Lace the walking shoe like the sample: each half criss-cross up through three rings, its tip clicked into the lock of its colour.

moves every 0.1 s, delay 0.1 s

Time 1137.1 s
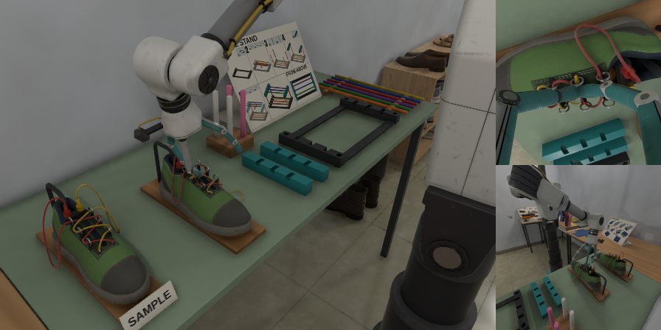C533 R474629435512595529497471596064t500497699i505503699m407553696e533518462

R500499498
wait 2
Rt500492502i504502500
R500499499i505503500
Rt500492502
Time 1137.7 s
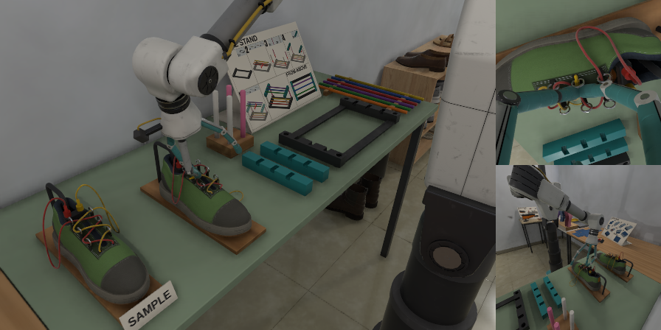C533 R474629435512595529497471596065t500496699i506502699m407553696e532518462

Rt500492501i501501500
Rt500495501i498499500
Rt500499500
Rt500507499
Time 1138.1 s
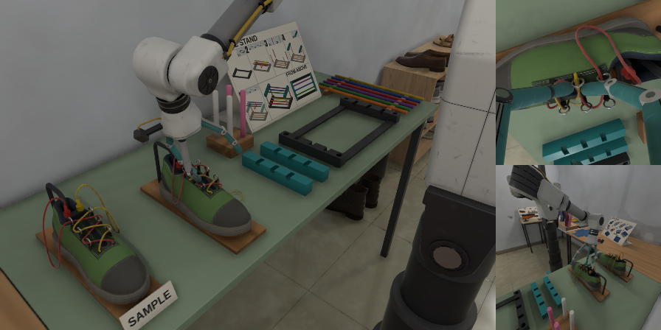C533 R474629435512595529497471596074t500486701i509505699m407553696e532518462

Rt500509498
Rt500509497
Rt500508497
Rt500504499
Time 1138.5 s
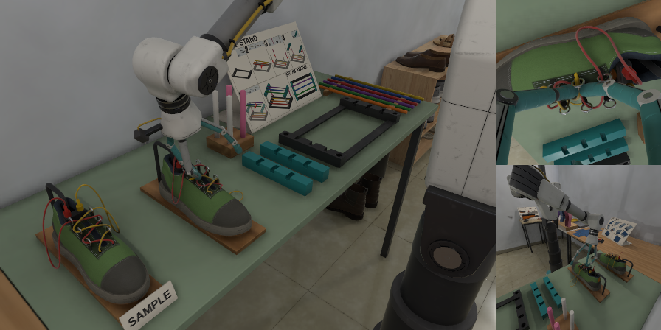C533 R474629435512595529497471596067t500495699i507504699m407553696e532518462

Rt500499501
Rt500496501
Rt500495501i500499500
Rt500493502
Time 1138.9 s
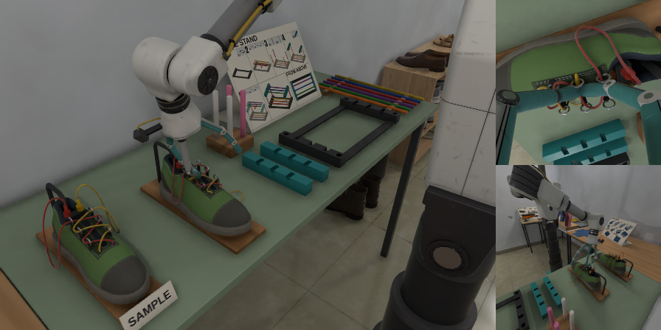C533 R474629435512595529497471596067t500496699i508505699m407553696e532518462

Rt500491502
Rt500490503
hold
Rt500499501
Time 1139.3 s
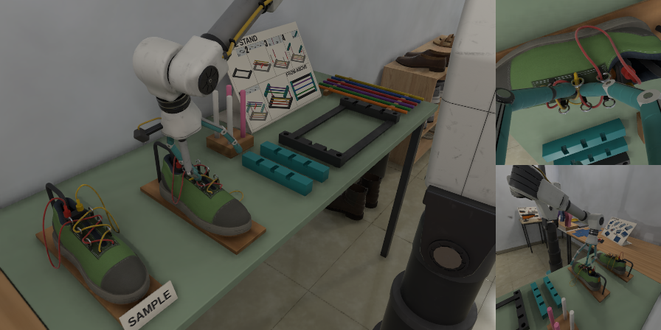C533 R474629435512595529497471596073t500487701i508504699m407553696e532518462

Rt500507498
Rt500512497
Rt500511497
Rt500511496
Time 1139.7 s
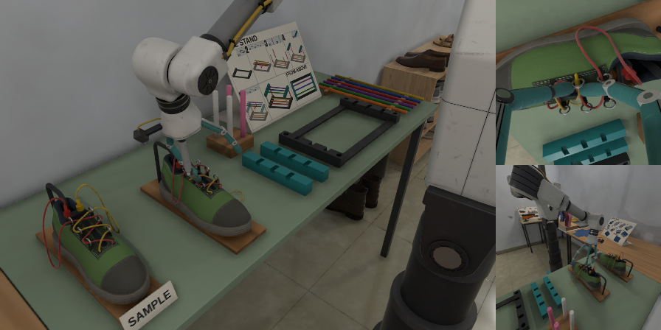C533 R474629435512595529497471596072t500487701i508504699m407553696e532518462

Rt500505498
Rt500499500
Rt500495502
Rt500494502
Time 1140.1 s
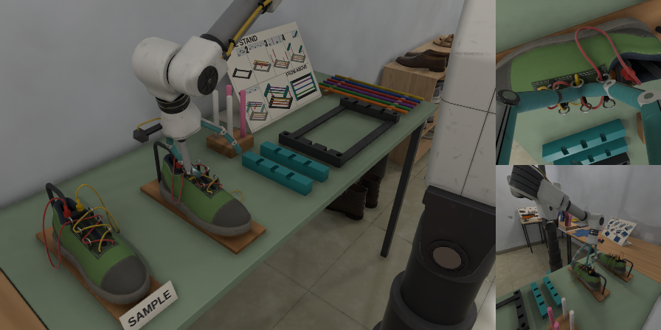C533 R474629435512595529497471596066t500497698i508505699m407553696e532518462

Rt500494502
Rt500492502i500500501
Rt500492502
Rt500492501
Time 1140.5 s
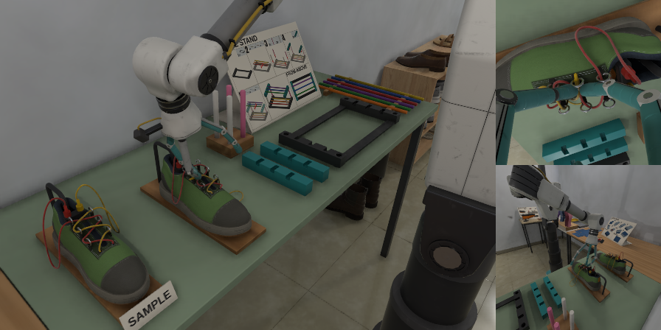C533 R474629435512595529497471596069t500492699i508504699m407553696e532518462

Rt500497500
Rt500504499
Rt500509498
Rt500509498
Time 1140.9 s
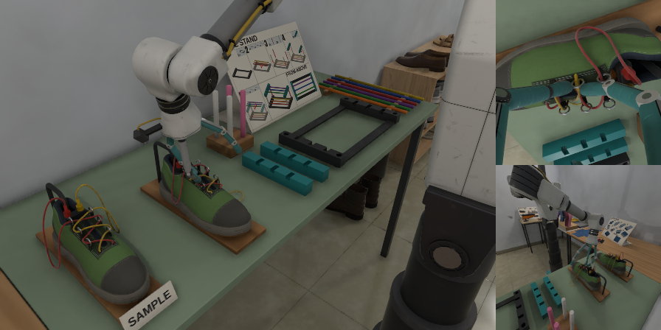C533 R474629435512595529497471596074t500485701i508505700m407553696e532518462

Rt500509498
Rt500506498
R501499499500499501500t500502500
R503499501499496504500t500497501
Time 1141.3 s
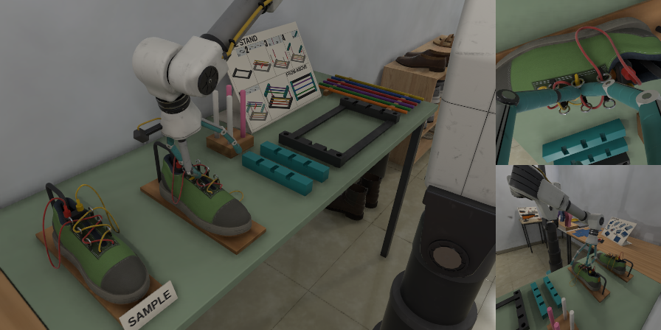C533 R474629435512595529497471596067t500497698i508505700m407553696e532518462

R506499503498493507500t500495502
R507498505496492509500
R508499505494492511500t500497501
R507500504494492512500
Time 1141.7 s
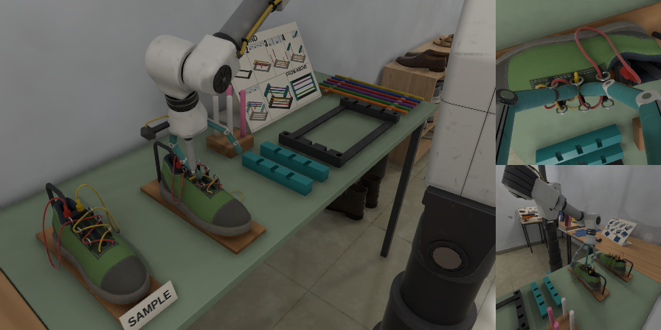C533 R475629436506596528494472596069t500493699i508505700m407553696e537518466

R506502502494493512500t500499500
R504503500494495510500e529503519
R503502499494496509500
R500501498495497506500
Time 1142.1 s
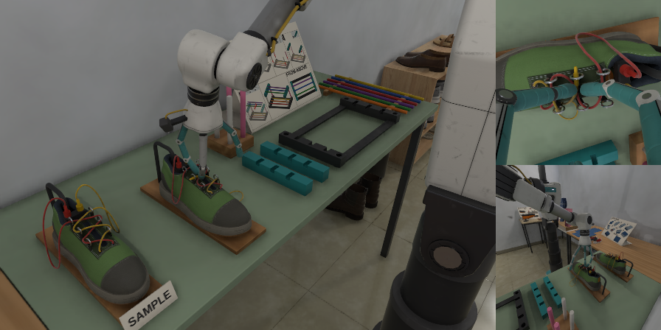C533 R476630437489597520488478597070t500491700i508505700m407553696e548519474

R499501497496497505500i499499499
R500499498500500500500i500498499
Ri502497499
R500498499i502498500
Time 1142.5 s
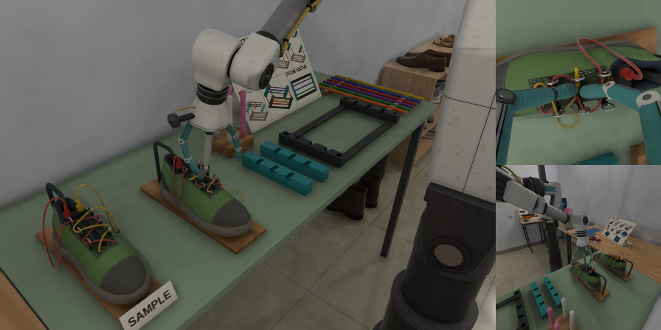C533 R476630437483597516487482597069t500491700i506504699m407553696e553520477

Ri501500501
Ri500501501
hold
Ri499501500
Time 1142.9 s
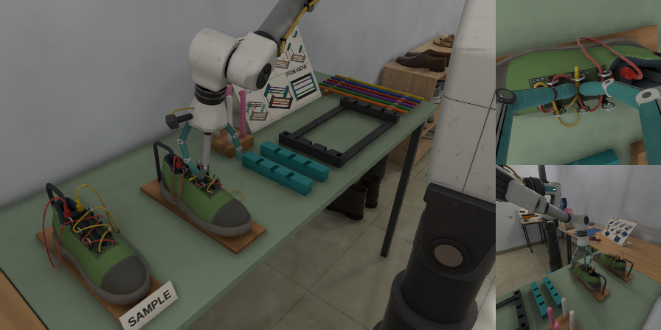C533 R476630437484597517487481597070t500491700i508503700m407553696e551519476

hold
hold
R500499498499499501500
R500500498498498502500
R499500497498497503500
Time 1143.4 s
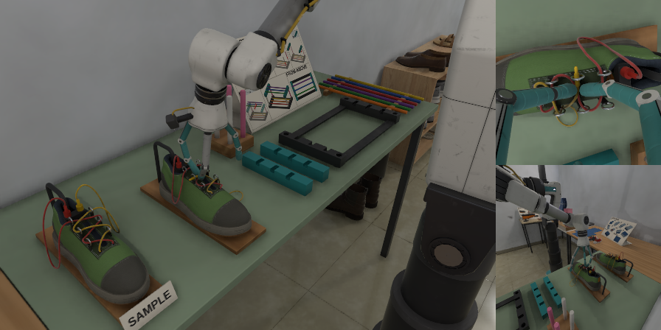C533 R475630437484597517487481597070t500491700i508504700m407553696e552519477

R499500497498497503500
R499500497499497502500
R498499498499497501500i501499500
R498499498500497500500i503499501
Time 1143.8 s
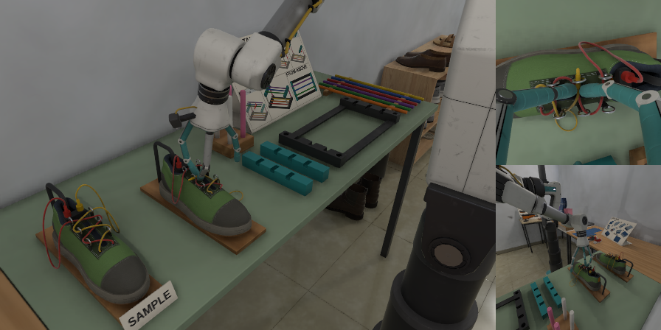C533 R475630436481597514484483597069t500491700i506505699m407553696e554520478

R498499498500497500500i504499501
R498499497i504500501
hold
R499500497i499501500
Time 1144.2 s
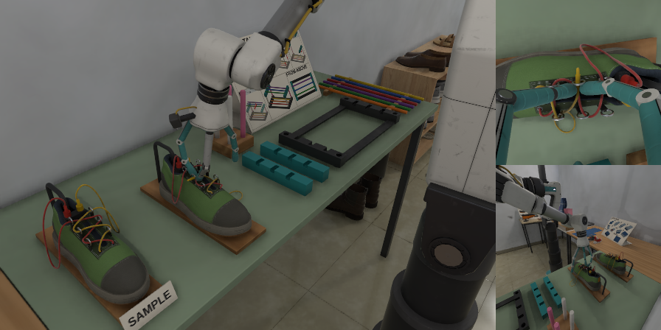C533 R474630436480597513481483597071t500491700i510504700m407553696e554520478

Ri497501500
Ri496501499
Ri495500499
Rt500500499i495500498
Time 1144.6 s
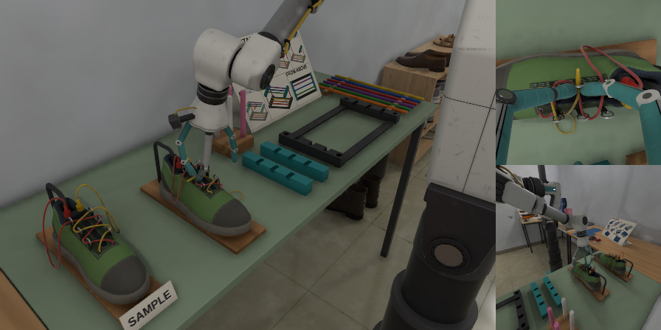C533 R474630435480597513481483597070t500491700i508505700m407553696e554520478

Ri496499499
Ri498499499
Ri500499500
Rt500500501i502498501
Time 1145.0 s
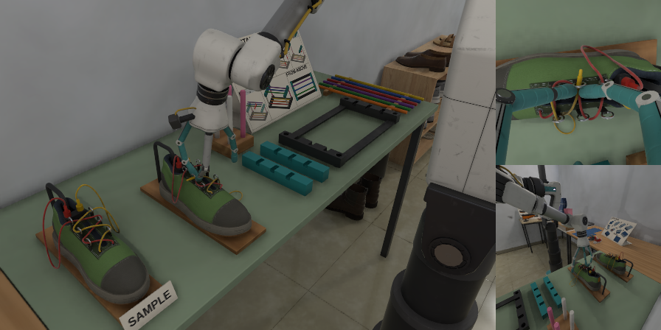C533 R474631435480597513481483597069t500491699i505505699m407553696e554520478

hold
hold
hold
hold
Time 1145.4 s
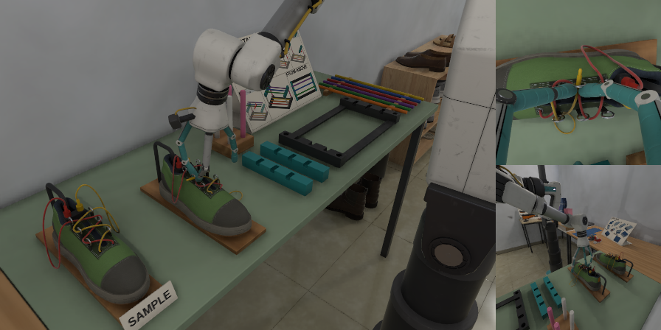C533 R474631435480597513481483597069t500491700i506504699m407553696e554520478

Rt500495500i505503500
Rt500497499i504502499
Rt500497499i504502499
Rt500496499i503502500
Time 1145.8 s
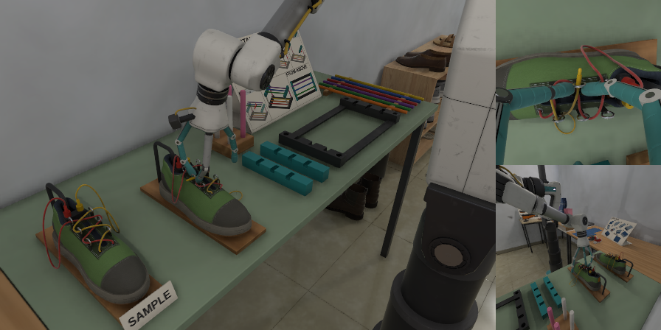C533 R474631435480597513481483597074t500488699i510506699m407553696e554520478

Rt500495500i501501501
Rt500495501i500500501
Rt500498502
Rt500503502i499499500
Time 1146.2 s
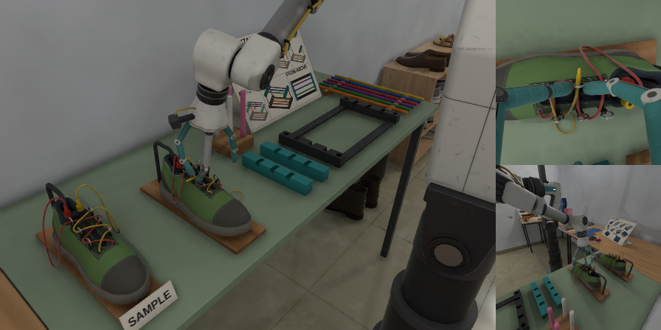C533 R474631436480597513481483597077t500486698i511507699m407553696e554520478

R500499498
Rt500503501
hold
Rt500501499i499499500
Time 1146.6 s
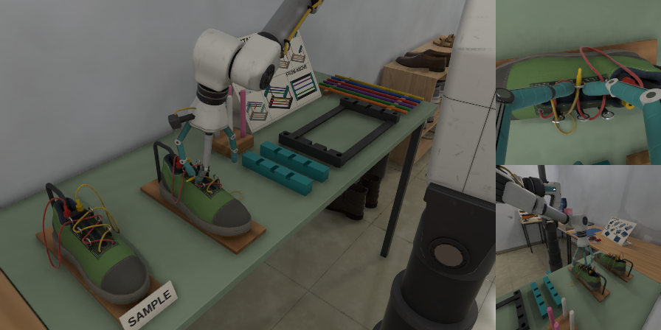C533 R474631435480597513481483597074t500488701i510506699m407553696e554520478

Rt500499498i499498500
Rt500497499
Rt500496499
Ri500499500
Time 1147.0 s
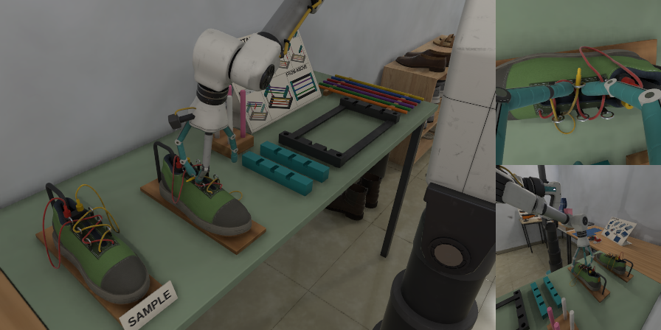C533 R474631435480597513481483597075t500486699i510505699m407553696e554520478

Rt500501500i501500500
R502498499i502501500
R503497500
R503495501t500501501
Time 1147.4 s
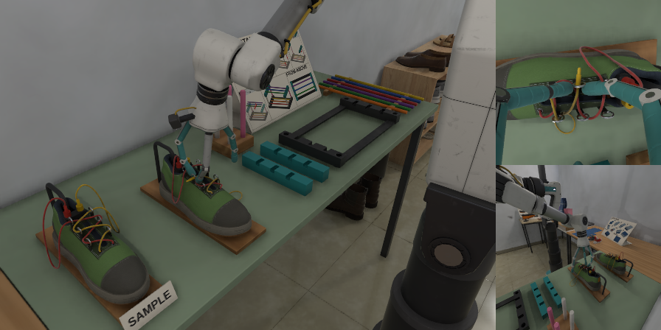C533 R474630435480597513481483597075t500486699i511506700m407553696e554520478

R502494501
R500499499
hold
Rt500500499
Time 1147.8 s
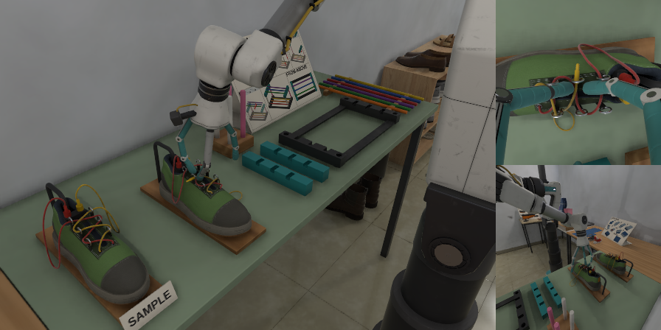C533 R475630436480597513481483597075t500487700i511506700m407553696e555520478

R500500498
hold
hold
R501497499
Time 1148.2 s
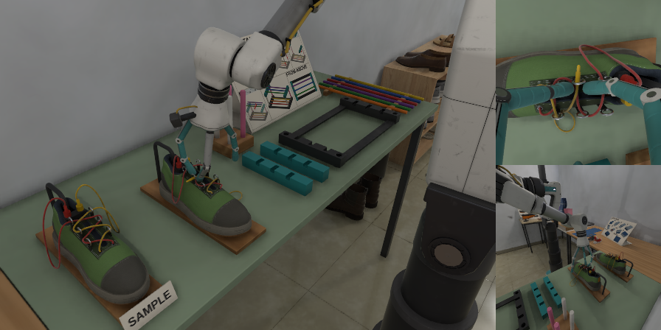C533 R475630436480597513481483597075t500487699i511506700m407553696e554520478

R501495499
R501492499
R500490498
R499489497501501499500
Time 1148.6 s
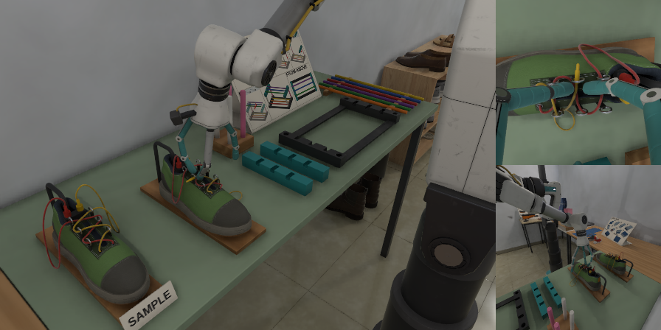C533 R475629436480597513481483597075t500487699i511506700m407553696e555520478

R498491496501503498500
R497493495502506496500
R496495494503508495500
R494496494503510494500
